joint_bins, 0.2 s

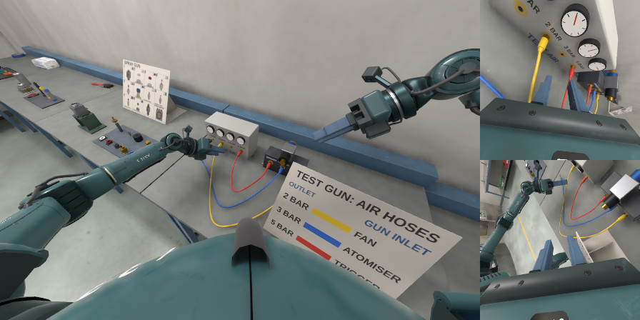R joints 97 71 -87 115 -54 61 9, 416 -174 334, 11 72 -69, 53 -63 -57, 29. L joints 50 36 -62 72 -84 37 7, 610 119 83, 43 -68 -59, -23 -72 66, 32. Torso joints 506. Base. Head 3 47. Camera 109 4 573, 68 3 -73, 5 -100 0

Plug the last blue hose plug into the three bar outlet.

128 128 128 128 128 128 128 67 145 128 117 117 111 143 154 74 128 128 128 128 128 128
